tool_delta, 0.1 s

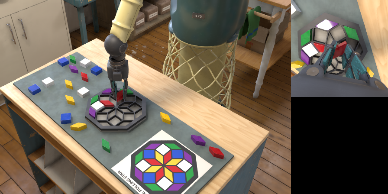R -115 904 1061, 1 100 0, 100 -1 0, 26. Base. Camera 987, -1 66 75, 100 1 0

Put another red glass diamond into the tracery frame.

R499500511500500501494 B500500500
